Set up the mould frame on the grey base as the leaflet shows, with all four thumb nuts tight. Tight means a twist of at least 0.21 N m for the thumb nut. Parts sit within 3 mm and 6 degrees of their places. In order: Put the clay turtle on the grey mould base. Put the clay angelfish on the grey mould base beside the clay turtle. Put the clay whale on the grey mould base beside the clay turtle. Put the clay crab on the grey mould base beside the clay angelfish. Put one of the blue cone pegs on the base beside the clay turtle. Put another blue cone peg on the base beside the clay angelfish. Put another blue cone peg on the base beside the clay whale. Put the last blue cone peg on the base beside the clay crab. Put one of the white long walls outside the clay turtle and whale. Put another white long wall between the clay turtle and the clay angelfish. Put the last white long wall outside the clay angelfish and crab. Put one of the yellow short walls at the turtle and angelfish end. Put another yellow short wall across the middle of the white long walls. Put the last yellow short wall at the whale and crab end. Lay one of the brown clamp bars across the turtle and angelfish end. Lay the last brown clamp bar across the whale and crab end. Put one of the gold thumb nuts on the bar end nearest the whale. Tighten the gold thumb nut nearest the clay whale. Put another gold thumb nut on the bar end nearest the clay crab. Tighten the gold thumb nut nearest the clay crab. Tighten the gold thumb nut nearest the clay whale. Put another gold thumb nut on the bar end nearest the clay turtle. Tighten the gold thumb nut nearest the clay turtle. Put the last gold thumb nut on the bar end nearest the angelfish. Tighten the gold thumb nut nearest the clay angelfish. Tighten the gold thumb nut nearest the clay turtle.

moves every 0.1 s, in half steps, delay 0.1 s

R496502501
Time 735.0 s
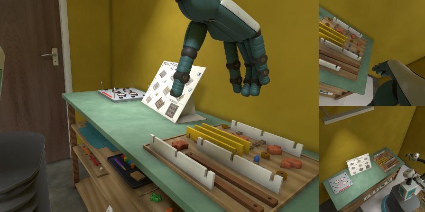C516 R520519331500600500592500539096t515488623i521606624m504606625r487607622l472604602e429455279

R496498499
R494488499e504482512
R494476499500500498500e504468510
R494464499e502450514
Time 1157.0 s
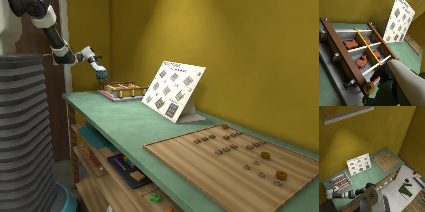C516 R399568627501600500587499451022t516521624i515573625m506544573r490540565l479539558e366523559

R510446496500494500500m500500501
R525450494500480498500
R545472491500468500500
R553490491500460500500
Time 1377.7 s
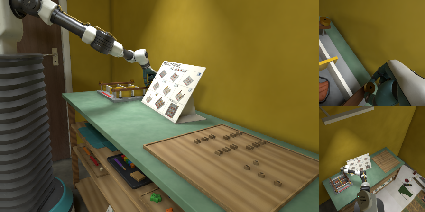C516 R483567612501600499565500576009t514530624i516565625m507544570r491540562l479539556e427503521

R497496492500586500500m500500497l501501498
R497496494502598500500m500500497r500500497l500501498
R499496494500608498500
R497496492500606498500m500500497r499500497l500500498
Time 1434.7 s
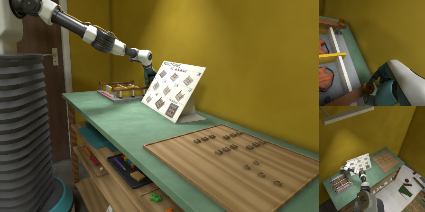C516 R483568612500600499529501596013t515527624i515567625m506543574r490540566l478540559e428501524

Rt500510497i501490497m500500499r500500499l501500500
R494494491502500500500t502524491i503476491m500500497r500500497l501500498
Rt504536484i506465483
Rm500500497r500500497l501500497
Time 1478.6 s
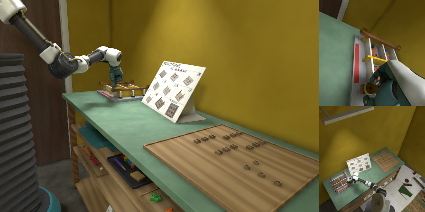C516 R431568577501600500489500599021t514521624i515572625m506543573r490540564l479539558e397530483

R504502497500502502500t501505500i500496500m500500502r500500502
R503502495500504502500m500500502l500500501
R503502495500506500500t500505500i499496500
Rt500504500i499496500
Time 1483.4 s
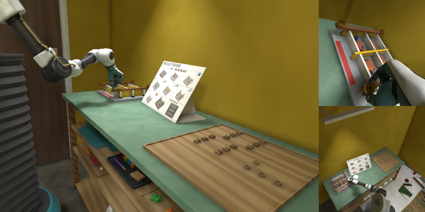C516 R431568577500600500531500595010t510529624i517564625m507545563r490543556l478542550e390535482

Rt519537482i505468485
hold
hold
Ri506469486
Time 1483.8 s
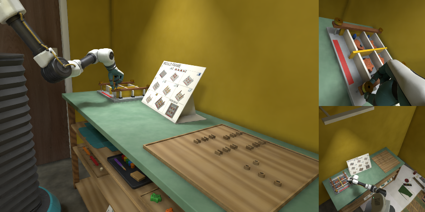C516 R433568576501600500534500594009t516530624i515564625m507545563r490543556l478542550e389535482

R492500501
R492500501t507519494i502483495
Rt499500500i500499500
Rt500498500i500502500
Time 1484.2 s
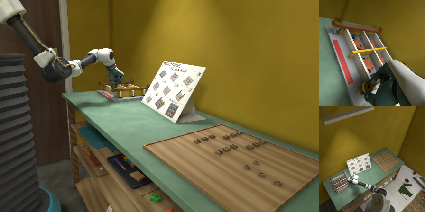C516 R432568576501600500534500594011t514529624i515565625m507545563r490543556l478542550e389535482

Rt502496500i500504500
Rt503492500i500507500m500500502r500499502l500499501
Rt502493500i500507500m500499506r500496504l501498505
Rt500496500i500503500r500499505l500499504
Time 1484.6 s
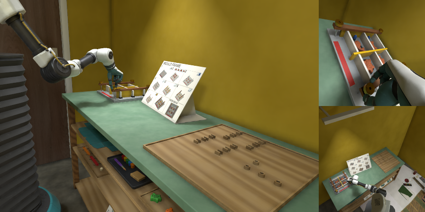C516 R431568577500600500534500594022t516521624i515572625m507545565r490542558l478540552e389535483

Rt499500500m500500506r500499503l501498504
Rm500500505r500501504l501499504
Rm500499505l501499504
R503488495r500501503
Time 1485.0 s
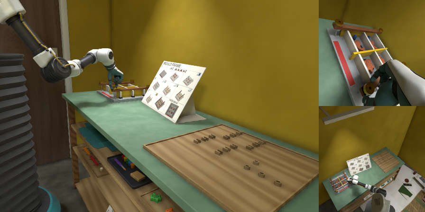C516 R431568577500600500534500594022t515521624i515573625m507544572r490541563l479539558e389535483

R507464495500498498500r500500502
R502436488500500498500l500500501
R487418480500506500500r500499501
R458424464500514500500r500499501
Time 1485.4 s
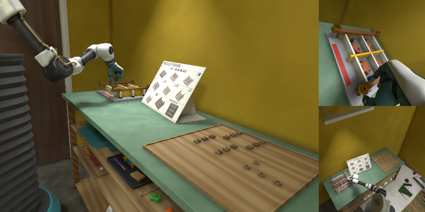C516 R430555574501600500536500593021t515521624i515573625m507543574r490541565l479539559e392533481

R431448446500522500500
R408478434500526502500
R403494429500528502500
R412500433498526502500
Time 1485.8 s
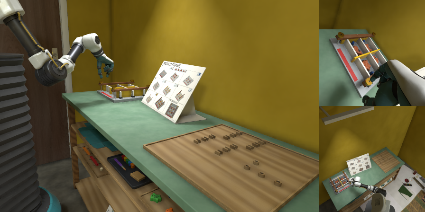C516 R414549564501600501550499587021t515521624i515573625m507543574r490540566l479539560e383540473

R430502444498522502500
R455504463498514502500
R481504481
R497504492498502500500
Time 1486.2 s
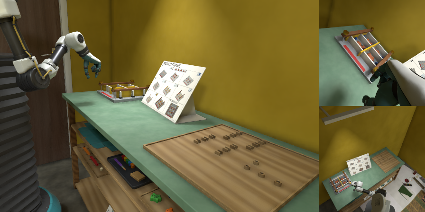C516 R403549556500600500559500581021t515521624i515573625m507543574r490540566l479539560e369545472

hold
hold
hold
hold
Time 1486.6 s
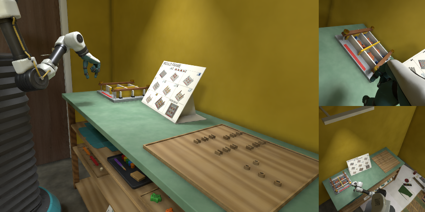C516 R403550556500600500559500581021t515521624i515573625m507543574r490540566l479539560e368545472

hold
hold
hold
hold
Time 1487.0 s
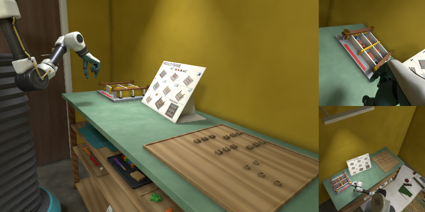C516 R403550556500600499559500581021t515521624i515573625m507543574r490540566l479539560e368545472

hold
hold
hold
hold
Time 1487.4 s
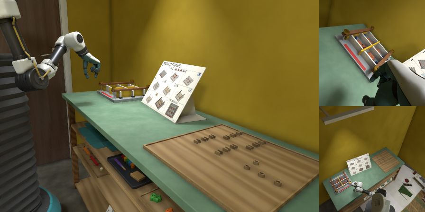C516 R403550556500600499559500581021t515521624i515573625m507543574r490540566l479539560e368545472

done
